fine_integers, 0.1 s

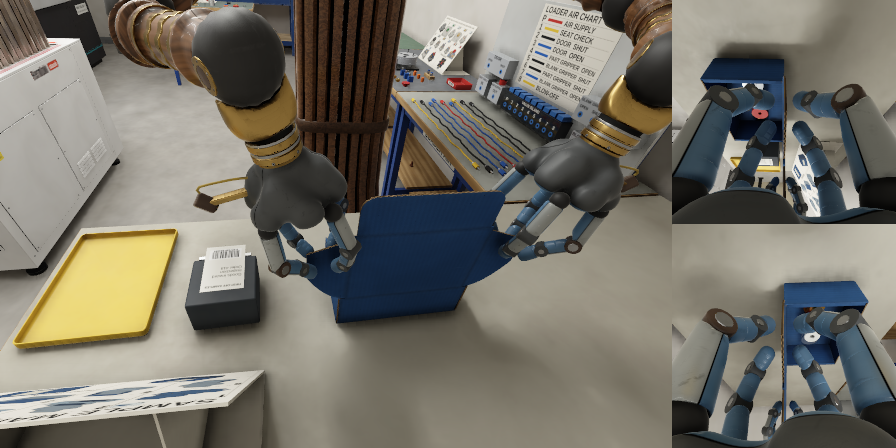R 805 -150 198, -3 29 -96, -72 65 22, 37, tips 0 -27 179, 29 0 179, 0 29 179, -31 0 179. L 788 169 198, -1 -29 -96, 66 72 -22, 36, tips 0 28 179, 29 0 179, 0 -28 179, -29 0 179. Base. Camera 1144 -182 549, -76 12 -64, 10 99 6
80460,-15046,19836,-11987,27757,4273,3673,0,-2747,17907,2897,1,17903,-4,2886,17898,-3071,16,17869,78779,16864,19840,10607,28226,-4210,3608,0,2808,17900,2854,-12,17914,-20,-2759,17927,-2874,31,17901,0,0,0

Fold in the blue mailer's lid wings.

80460,-15048,19841,-11987,27761,4277,2818,0,-2247,17908,2398,1,17904,-4,2388,17899,-2568,16,17870,78797,16859,19830,10607,28224,-4211,2664,0,2309,17900,2251,-12,17916,-20,-2160,17928,-2375,31,17902,10,-2,-2
